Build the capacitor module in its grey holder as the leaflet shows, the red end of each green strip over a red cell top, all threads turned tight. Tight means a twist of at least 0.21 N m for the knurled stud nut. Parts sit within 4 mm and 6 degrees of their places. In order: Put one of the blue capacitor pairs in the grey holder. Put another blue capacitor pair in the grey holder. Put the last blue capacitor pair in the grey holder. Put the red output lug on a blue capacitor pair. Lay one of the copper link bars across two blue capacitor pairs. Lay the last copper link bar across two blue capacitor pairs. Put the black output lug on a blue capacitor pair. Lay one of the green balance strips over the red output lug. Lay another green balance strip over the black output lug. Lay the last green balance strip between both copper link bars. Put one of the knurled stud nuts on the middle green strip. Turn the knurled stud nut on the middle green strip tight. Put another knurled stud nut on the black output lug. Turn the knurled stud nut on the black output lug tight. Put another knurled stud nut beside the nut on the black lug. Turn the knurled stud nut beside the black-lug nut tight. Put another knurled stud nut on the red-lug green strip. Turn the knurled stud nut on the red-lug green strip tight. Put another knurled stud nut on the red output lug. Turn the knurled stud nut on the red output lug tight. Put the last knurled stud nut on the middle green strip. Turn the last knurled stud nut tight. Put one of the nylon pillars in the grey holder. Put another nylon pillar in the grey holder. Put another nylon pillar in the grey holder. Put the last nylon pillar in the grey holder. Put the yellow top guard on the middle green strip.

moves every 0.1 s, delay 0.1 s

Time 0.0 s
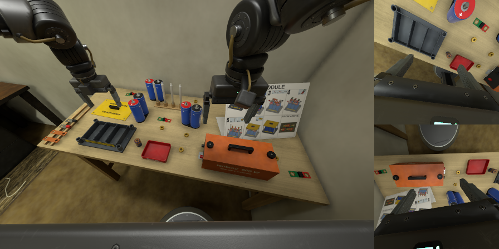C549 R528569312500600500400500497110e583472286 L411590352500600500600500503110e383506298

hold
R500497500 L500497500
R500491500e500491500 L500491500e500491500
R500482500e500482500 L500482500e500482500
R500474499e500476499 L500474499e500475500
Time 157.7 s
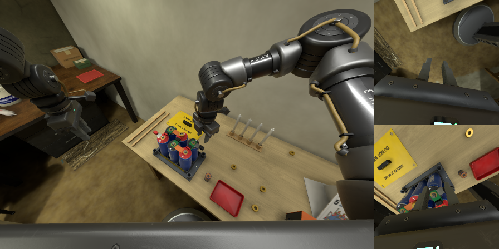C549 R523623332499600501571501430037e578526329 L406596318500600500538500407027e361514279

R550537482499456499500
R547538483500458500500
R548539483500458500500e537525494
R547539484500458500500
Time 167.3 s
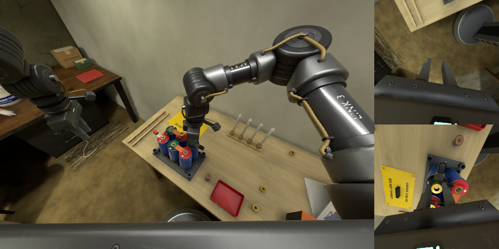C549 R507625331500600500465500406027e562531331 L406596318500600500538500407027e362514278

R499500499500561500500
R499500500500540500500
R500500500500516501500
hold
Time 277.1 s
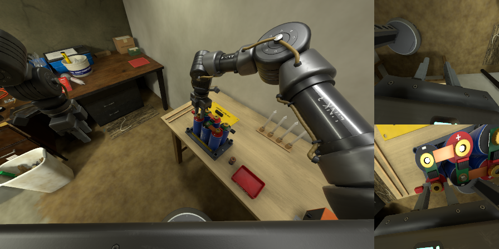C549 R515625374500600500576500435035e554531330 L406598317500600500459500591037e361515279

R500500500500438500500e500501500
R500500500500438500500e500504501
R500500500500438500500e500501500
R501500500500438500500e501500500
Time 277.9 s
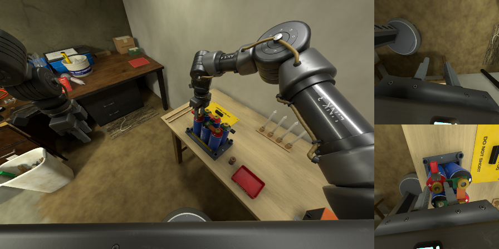C549 R515625374500600500552500585035e554530330 L406598317500600500459500591037e361515279

R500500500500438500500e500501500
R500500500500438500500e499500500
R501500500500438500500e499499500
R500499500500437500500
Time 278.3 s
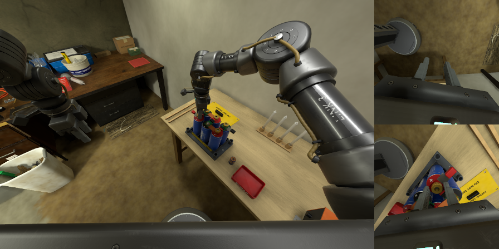C549 R515625374500600500470500595035e554530330 L406598317500600500459500591037e361515279

R500500500499441500500
R500500500500462500500
R500500500500484500500
hold
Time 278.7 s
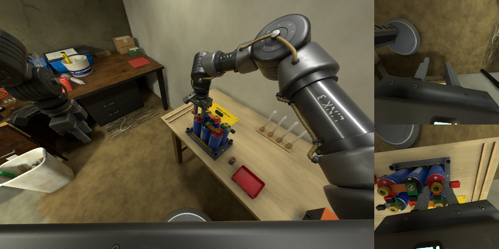C549 R515625374501600500424500565035e552527329 L406598317500600500459500591037e362515279

hold
hold
R500499499500500500465
hold
hold
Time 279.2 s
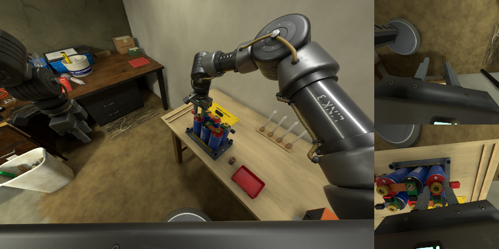C549 R515625373501600500424501564030e552527329 L406598317500600500459500591037e361515279

R500500501
hold
hold
R500500501500513500500
R501500501500536500500
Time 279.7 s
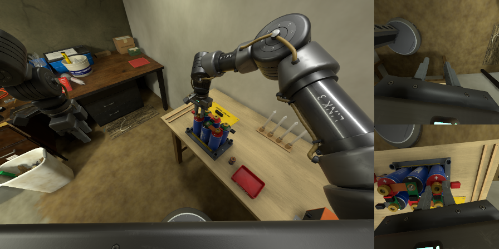C549 R515625374501600499424501565026e552528329 L406598317500600500459500591037e361515279

R501500500501554500500
R501500500501560500500
R501500500500561500500
R501500500500561500500
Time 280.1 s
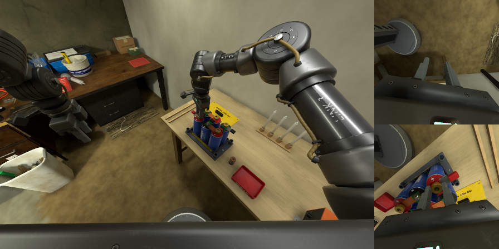C549 R515625373500600500486500599026e555533331 L406598317500600500459500591037e362515279

R501500499500562500500
R501500499500562500500
R501500499500561500500e503506501
R501500499500561500500e501500500
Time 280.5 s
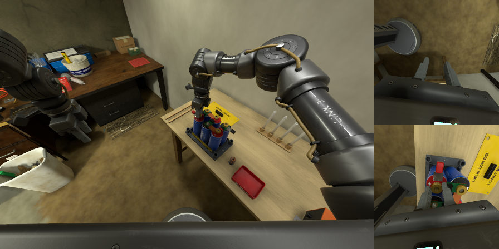C549 R515625374500600500565500576026e557537332 L406598317500600500459500591037e361515278

R500500498500561499500e498500500
R500500498500561499500e499501500
R500500498499562500500e499500500
R500500498500561500500e499499500
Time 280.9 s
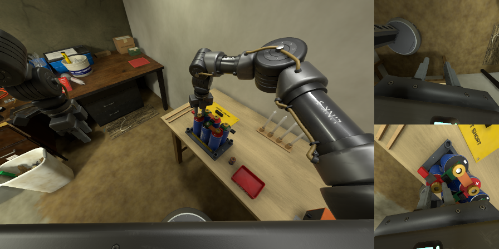C549 R515625374500600500600500501026e557537332 L406598317500600500459500591037e361515279

R500500498500562500500e500500500
R499500498500561500500e500501500
R499500498499561500500e498501500
R499500498499561500500e498499500
